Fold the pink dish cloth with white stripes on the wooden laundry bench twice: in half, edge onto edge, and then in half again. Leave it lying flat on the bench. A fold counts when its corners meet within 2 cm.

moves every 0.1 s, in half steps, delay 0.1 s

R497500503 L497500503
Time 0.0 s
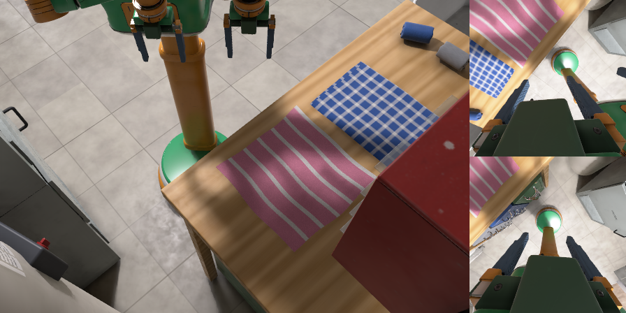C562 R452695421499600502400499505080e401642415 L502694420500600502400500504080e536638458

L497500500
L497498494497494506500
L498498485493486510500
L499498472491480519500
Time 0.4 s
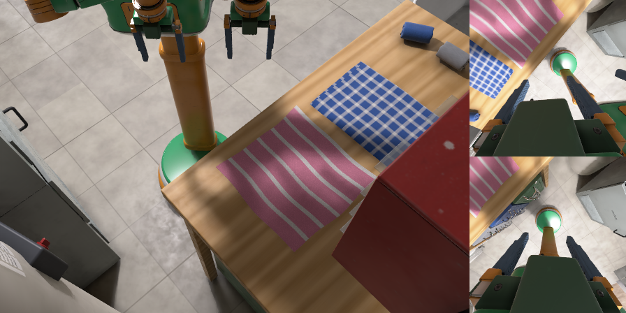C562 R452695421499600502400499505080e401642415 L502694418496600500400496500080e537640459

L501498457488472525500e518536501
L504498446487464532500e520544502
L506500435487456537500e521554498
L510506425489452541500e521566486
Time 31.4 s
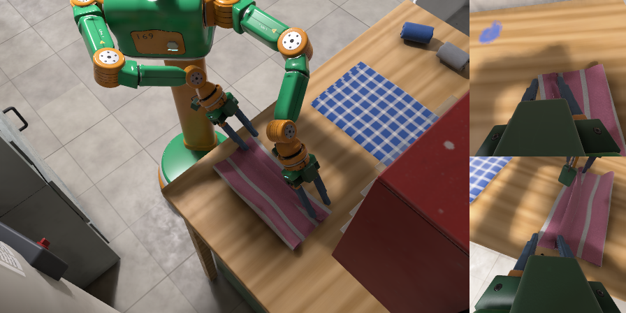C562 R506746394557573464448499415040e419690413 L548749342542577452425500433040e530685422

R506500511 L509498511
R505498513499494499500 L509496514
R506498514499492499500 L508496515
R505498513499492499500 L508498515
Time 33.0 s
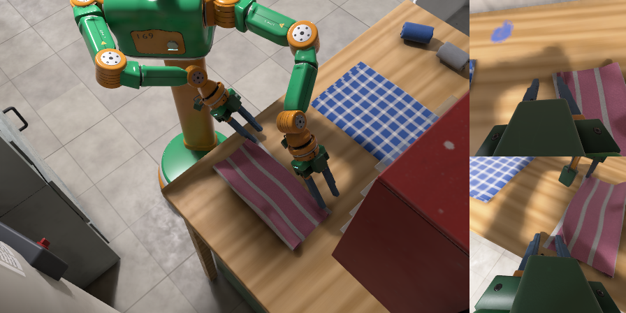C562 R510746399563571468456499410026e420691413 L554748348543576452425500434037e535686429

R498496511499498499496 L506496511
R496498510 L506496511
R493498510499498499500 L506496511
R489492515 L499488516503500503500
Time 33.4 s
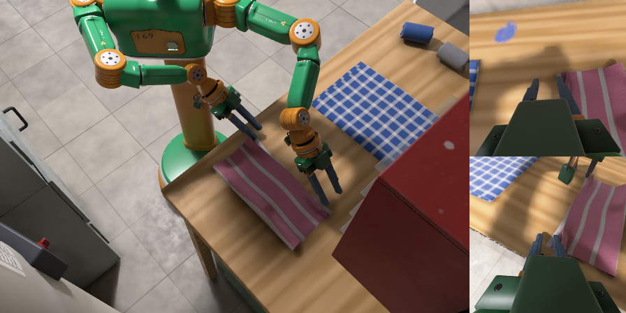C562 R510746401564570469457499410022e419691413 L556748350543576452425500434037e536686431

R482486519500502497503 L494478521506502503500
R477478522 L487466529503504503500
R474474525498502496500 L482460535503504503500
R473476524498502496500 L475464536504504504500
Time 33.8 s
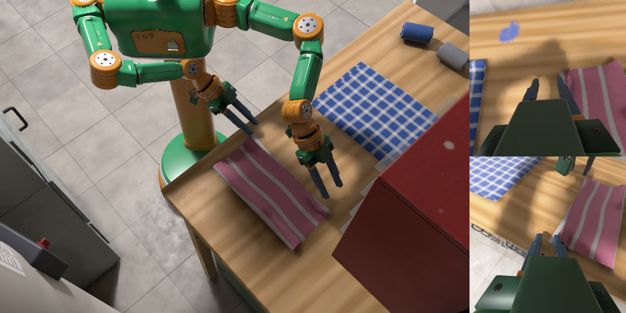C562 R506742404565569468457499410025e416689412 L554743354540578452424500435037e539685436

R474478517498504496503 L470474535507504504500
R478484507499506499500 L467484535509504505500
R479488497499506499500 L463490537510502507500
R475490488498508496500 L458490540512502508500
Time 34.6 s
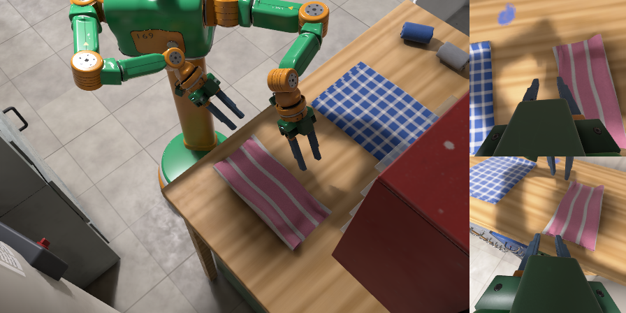C562 R495736402565564460449499414031e405688409 L539736370531587460420500439037e541685443

R463496472498508496503 L452500543510504509500
R466498474497508497500 L453502539512502508500
R471498476497508497500 L456502536512502508500
R474500478497508497500 L456502533512504508500
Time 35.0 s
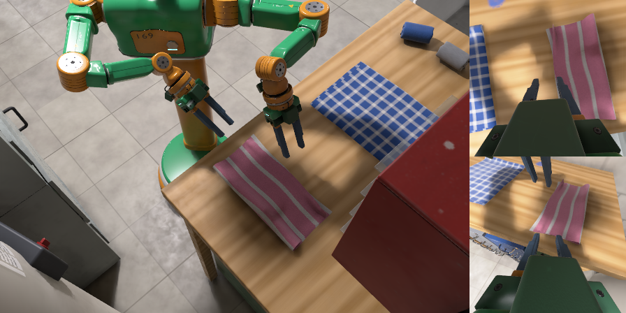C562 R488735396565562456444499417034e398689409 L529736378526590466419501441037e541684443

R476500478497506497500 L457504531510504507500
R479502478497506497500 L456506530510502507500
R482502478497506497503 L454506529510502507500
R484502479497506497500 L456508527510504507500
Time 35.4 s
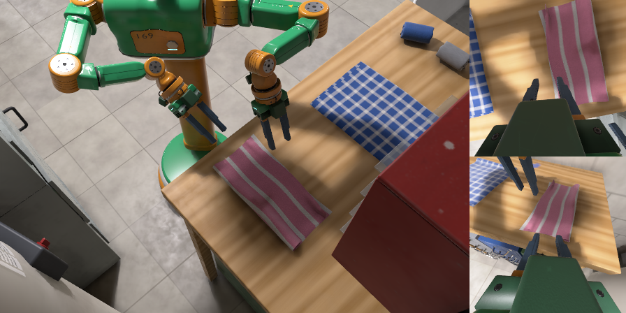C562 R484736391564560452441499420034e394690409 L520737384521594471418501443037e541683441

R486502479497504497500 L459508527510504507500
R489506479497504497500 L461508524509502508500
R492506479497506497500 L464506521507502507500e492488488
R494506480 L467508521509502505500e494486489
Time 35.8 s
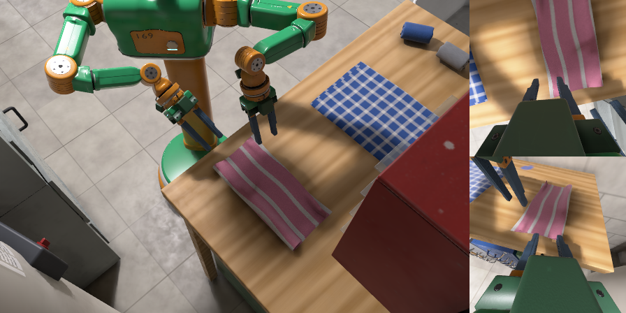C562 R481737386564558449438499421037e392692409 L512738389516596477416500445037e540682439

R495506482497504497503 L468508520509502505500
R496506480498504496500 L470510518506502505500
R496504483 L472510515506502505500
R498502485499504499500 L475510515506502505500
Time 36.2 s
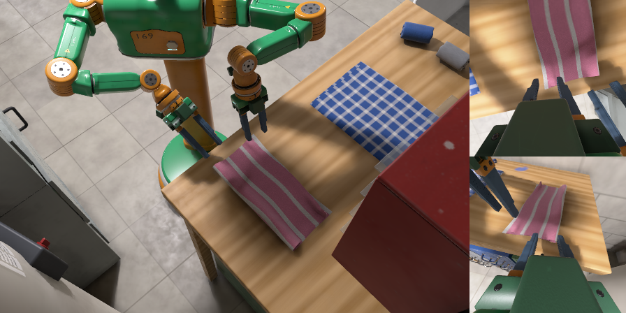C562 R481738382563556446436499423040e391694409 L506740393513597481416500446037e538680437

R500502489 L478506512504502504500
R500502494499502499500 L485502508
L493500505
L497500503
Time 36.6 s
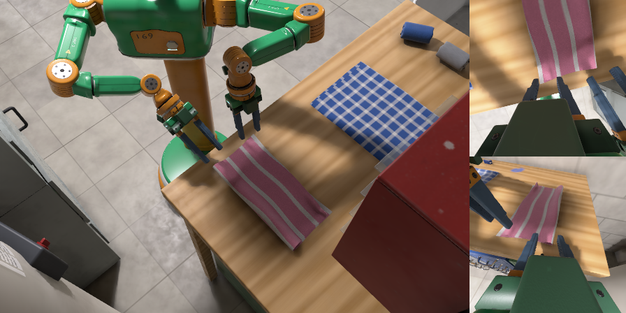C562 R481739379563555445435499424040e392695410 L502742394510598484415500447037e538680435

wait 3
L499500501
hold
L499500501
hold
hold
L507498487499500499497
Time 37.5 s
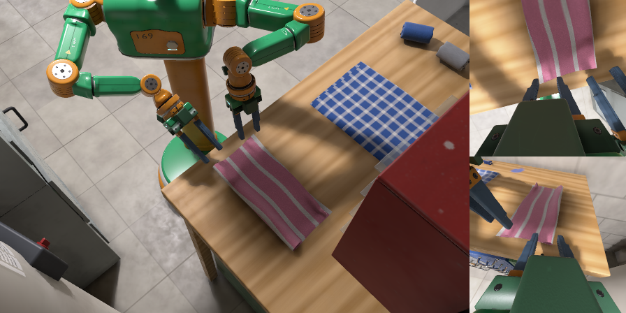C562 R481739379563555445435499424040e392695410 L503742394510598484415500447037e538680435

L514496473496498496500
L520496464494498495500
L520496461493498493495
L524494457491496495500
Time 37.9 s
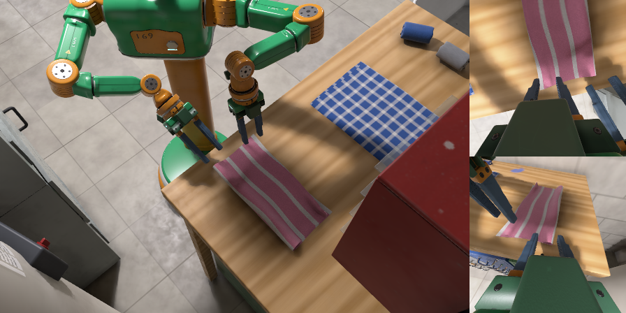C562 R481739379563555445435499424040e392695410 L506741388513597482416501446029e537680434

L526494454490496493497
L528496452490496493500
L528496452488496492497
L529496451488496492500
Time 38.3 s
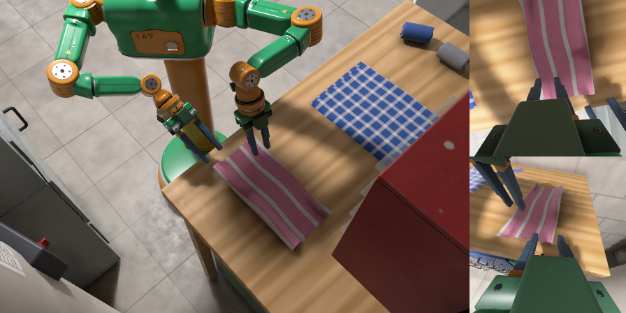C562 R481739379563555445435499424040e392695410 L512741378517596477417501444023e536680431

L532496451488496492496
L533496449486494492500
L535496448486494492497
L536496446487496491500e487494482
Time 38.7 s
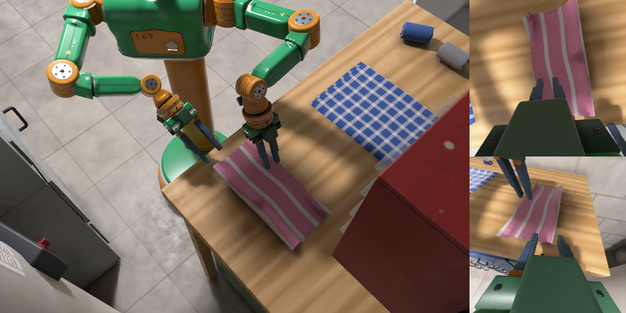C562 R481739379563555445435499424040e392695410 L519740367523593470420500440016e534680429

L536496443487496491497
L539498440487496491500
L542502440487496491497
L543508439487496491500
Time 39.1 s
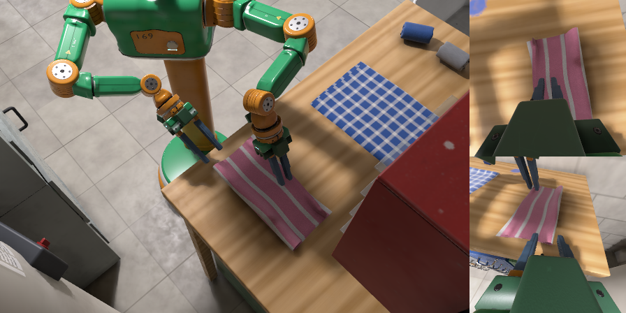C562 R481739379563555445435499424040e392695410 L527740354529589464422501438010e530680424

L541514437487494491500
L537516442487494491500
L533516449485496489497
L528514461485496489500
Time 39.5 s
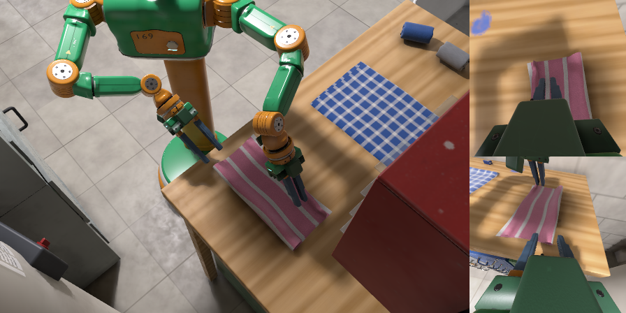C562 R481739379563555445434499424040e392695410 L536743341536584459424501435004e525683418

L523514472487496491500
L518516484
L514516491494500497500
L514516497497500497500
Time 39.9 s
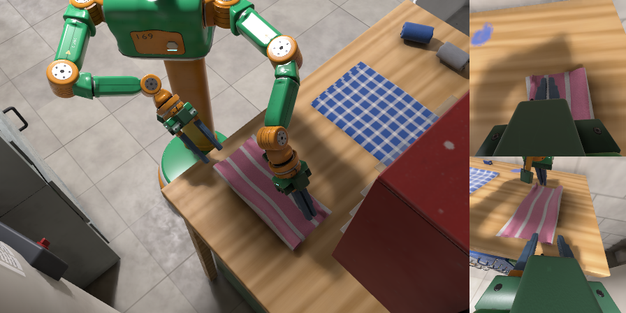C562 R481739379563555445435499424040e392695410 L541747336541579455426500433004e523686415

L514514502497500497500
L512508508
L509502511
L508500512
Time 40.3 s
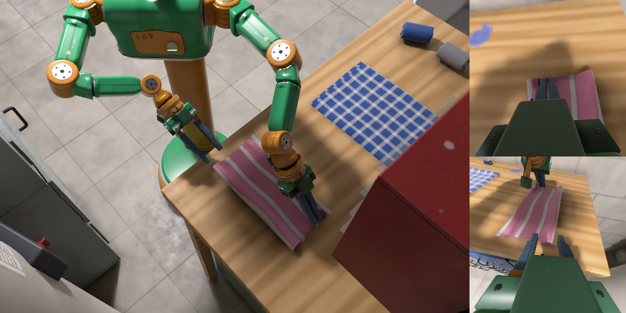C562 R481739379563555445435499424040e391695410 L545749336542578454426500433004e524687416

L508498512
L508498512
L506500511
L507500510
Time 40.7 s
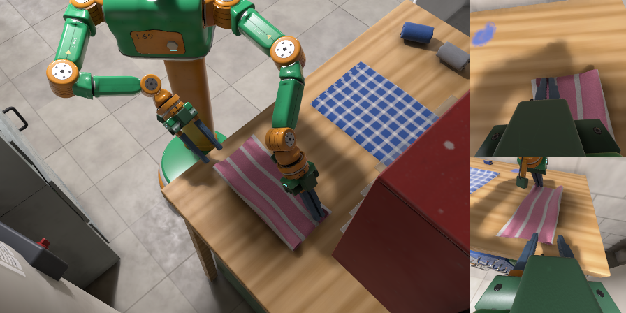C562 R481739379563555445435499424040e391695410 L547749337542578453426500433004e526687418

L507498510
L506498511
L505500510
L503504508
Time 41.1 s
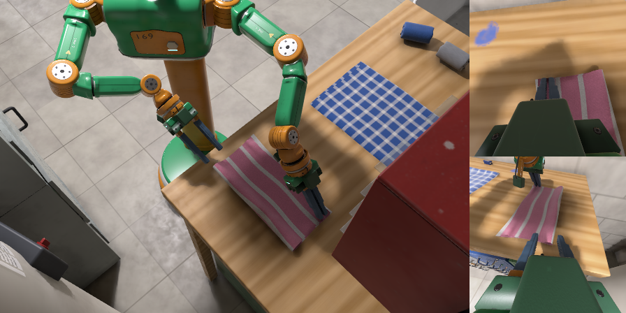C562 R481739379563555445435499424040e391695410 L548750339542578453426500433004e527687419

L500506506
L500506503
L500504503
hold
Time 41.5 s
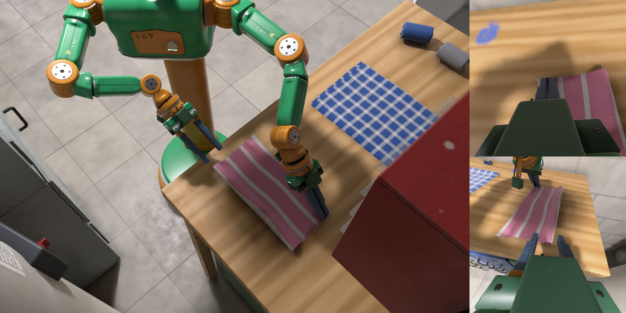C562 R481738379563555445435499424040e391695410 L549750339542578453426500433004e527688419

L500506503500500500500
hold
hold
hold
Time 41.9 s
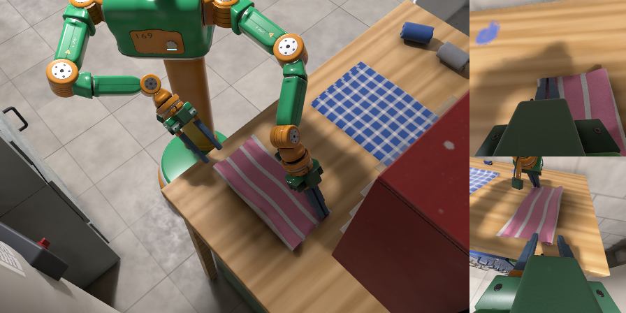C562 R481738379563555445435499424040e392695409 L549750339542577453426500433004e527688419

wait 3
L500502503
L499496504
L500486506
L499476510500500500508
L493468513501500501500
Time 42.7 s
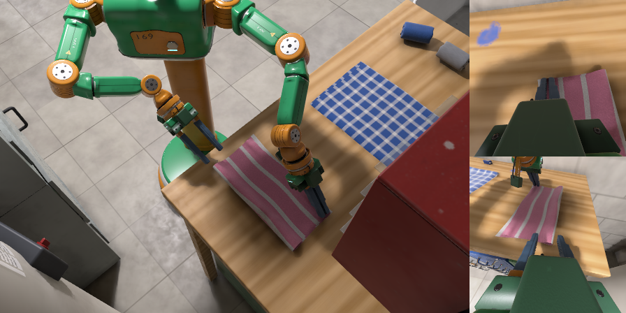C562 R481739379563555445435499424040e392695409 L550748340542578453426500433011e528686421

L488466516503500503513
L482468522503500503500
L481474526503500503512
L481482526503500503500
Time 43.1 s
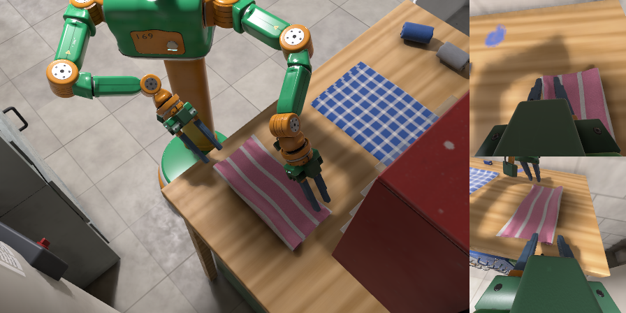C562 R481739379563555445435499424040e391695410 L547742344540579454425500433036e531683424

L482490522504500501500
L489496515504500501500
hold
hold
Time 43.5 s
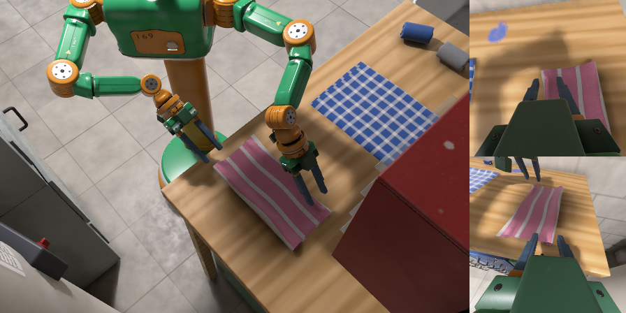C562 R481739379563555445435499424040e391695410 L545741346539581456425500434036e532683425

hold
R499500501 L486496515501500501500
R497500500 L474496525503500503500
R497500500 L469496534504498504500
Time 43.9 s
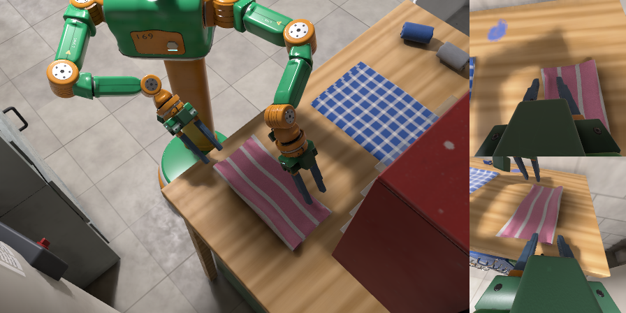C562 R481739379563555445435499424040e391695410 L542741349538582457425500434036e533682426

R499500499501502499500 L469496537507498504500
L466498540509500505500
R499502499 L462500541509500505500
L459500544510500507500
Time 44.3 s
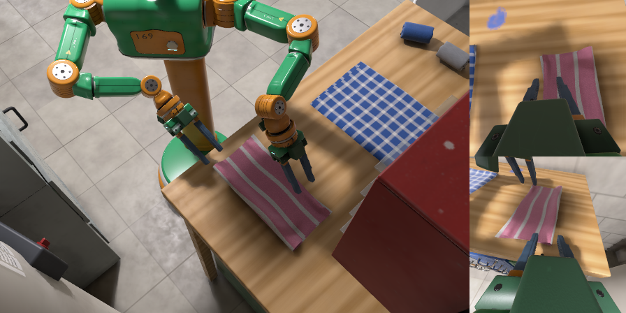C562 R481739378563555445434500425040e392695410 L535740356536585461426501433036e534682429

R499500499500502500500 L459498544512500505500
R499500499 L459498544512498505500e499488501
R499502499501502499500 L458500543512498508500
L456500544512500508500
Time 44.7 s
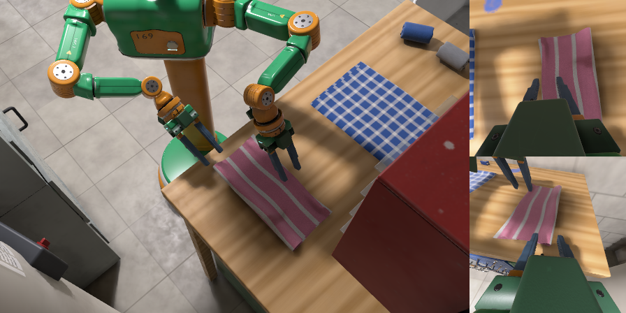C562 R481739378562555445433501426040e392695410 L527740365532589467426503433036e535680430

R497502500501500499497 L454498544512500508500
R497502500 L454498544513500507500
R499504499501502501500 L456502544513498507500
R499504499 L456504544512498508500
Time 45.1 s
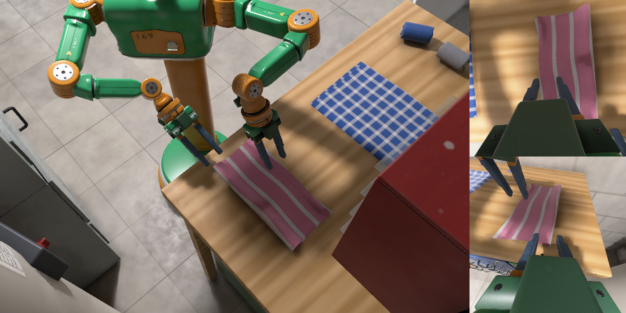C562 R481740377562556445433502426037e392695410 L518740374528592475426504433036e534679429

R500504497501502499500 L456504541513500509500
R499502499 L458504540513500507500
R497502497501502499500 L459506541513500504500
R496502499 L461512543512498505500
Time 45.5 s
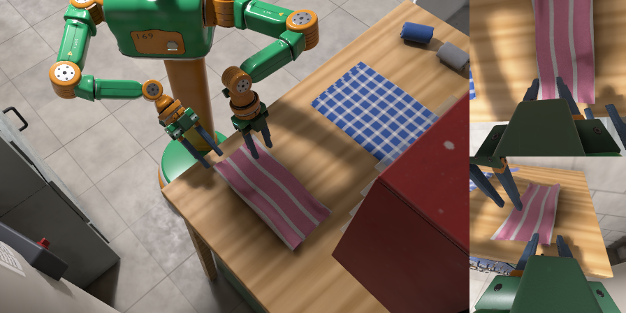C562 R481741376562556445432503427037e392696410 L510741382525595482426507434036e533678428

R499502499503502500500 L463518542512498505500
R499502499 L469522537512500505500
R501502499 L473524529512500505500
R501502499501502499500 L480522522510498504500
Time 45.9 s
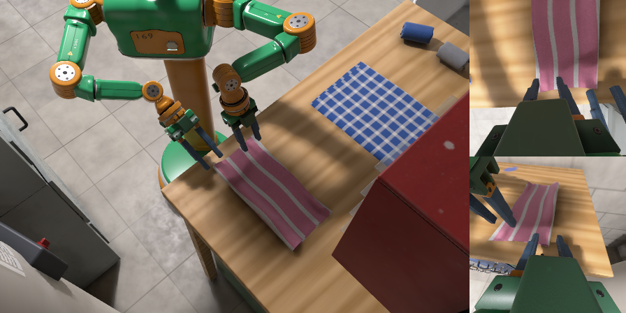C562 R481741375561557445431504428037e393696409 L503746389522597489426509434036e531679425

R500502497501502499497 L486518515
R499502499 L492516512504500501500e496496496
R499504501 L493512510e497498497
R499502501501502499500 L496510507
